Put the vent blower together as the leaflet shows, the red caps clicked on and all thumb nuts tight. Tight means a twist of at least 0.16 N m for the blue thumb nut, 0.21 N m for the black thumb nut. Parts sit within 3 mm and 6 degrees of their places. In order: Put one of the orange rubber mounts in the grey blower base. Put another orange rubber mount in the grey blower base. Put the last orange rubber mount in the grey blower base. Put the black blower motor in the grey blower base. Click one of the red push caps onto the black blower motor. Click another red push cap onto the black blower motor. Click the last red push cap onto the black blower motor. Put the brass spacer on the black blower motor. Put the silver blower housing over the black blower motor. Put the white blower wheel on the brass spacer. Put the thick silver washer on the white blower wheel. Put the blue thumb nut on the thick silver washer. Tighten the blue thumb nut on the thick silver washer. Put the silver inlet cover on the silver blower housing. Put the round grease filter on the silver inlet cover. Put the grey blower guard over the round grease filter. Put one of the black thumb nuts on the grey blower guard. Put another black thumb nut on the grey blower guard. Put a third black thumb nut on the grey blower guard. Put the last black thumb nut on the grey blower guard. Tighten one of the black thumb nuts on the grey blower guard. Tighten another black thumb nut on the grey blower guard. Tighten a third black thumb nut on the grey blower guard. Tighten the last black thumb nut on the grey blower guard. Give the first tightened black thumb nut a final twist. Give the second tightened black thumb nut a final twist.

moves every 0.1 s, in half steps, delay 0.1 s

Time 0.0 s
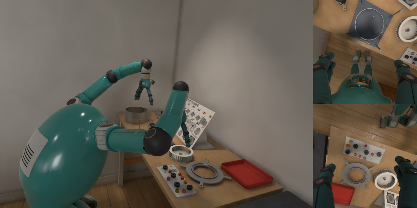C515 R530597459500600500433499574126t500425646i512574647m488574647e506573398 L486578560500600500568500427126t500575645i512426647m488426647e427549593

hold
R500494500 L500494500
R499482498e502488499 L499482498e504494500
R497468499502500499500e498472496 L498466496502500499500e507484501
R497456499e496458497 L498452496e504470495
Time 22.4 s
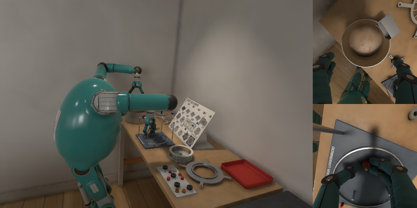C515 R500649579501600501570498571019t500481645i512518646m488518646e524567511 L465599668500600500595500468126t500575645i512426647m488426647e391542670

R500480500e500480500
R501456497
R504434491500506500500t500501500
R512422480498514501500t500503500
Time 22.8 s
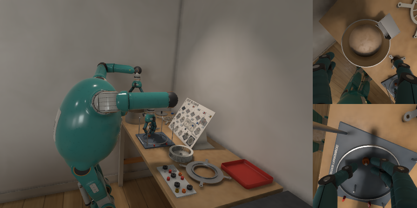C515 R500641578501600501572498570027t500476645i512520646m488520647e524561510 L465599669500600500595500468126t500575645i512426647m488426647e391542670

R527422457500528500500
R540432434500540500500
R550446414498548501500e509456403
R553458403499552503500e503462393
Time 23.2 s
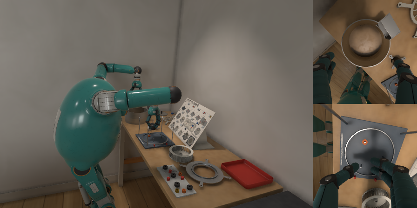C515 R507627567502600501586498551024t500479645i512520646m488520647e526554499 L465599669500600500595500468126t500575645i512426647m488426647e391542670

R553470398501552502500
R552480395500552500500
R552484392498552501500
R550490391498550501500
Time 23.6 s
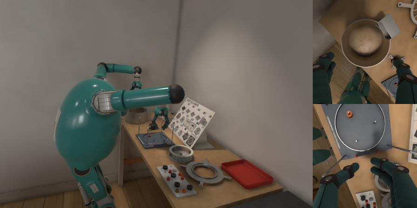C515 R520620541501600501600499509024t500479645i512520646m488520647e524547467 L465599669500600500595500468126t500575645i512426647m488426647e391542670

R546494389498550501500e463488393
R543498388498550501500e455488395
R541502387500548500500e448494403
R538504386500548500500
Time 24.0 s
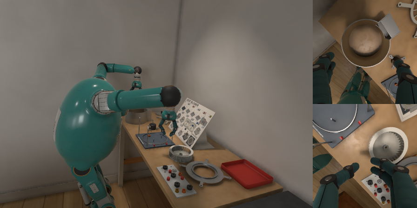C515 R529619519501600501597499475024t500479645i512520646m488520647e518545449 L465599669500600500595500468126t500575645i512426647m488426647e391542670

R534506386500548500500
R531512385498550501500
R530514383498550501500
R526516385500548500500
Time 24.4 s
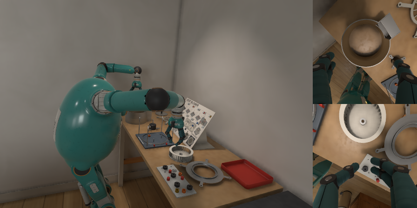C515 R536621494501600500581499441024t500479645i512520646m488520647e504545430 L465599669500600500595500468126t500575645i512426647m488426647e391542670

R523520383500550500500
R521522383501550502500
R518526383501550502500
R516532386498550501500
